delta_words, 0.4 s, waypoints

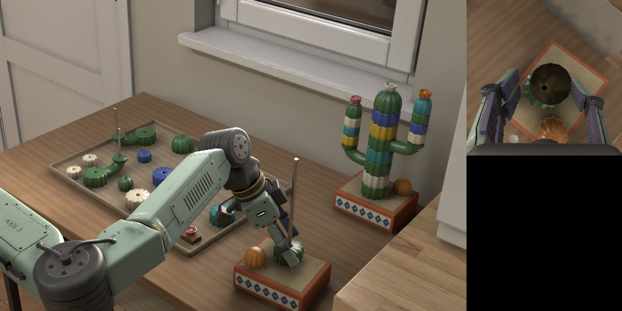R 124 774 993, 51 86 3, 7 0 -100, 69. Base. Camera 860, 1 50 86, 100 -3 0

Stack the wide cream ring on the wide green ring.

R left 59 up 28 away 31 ccw 1
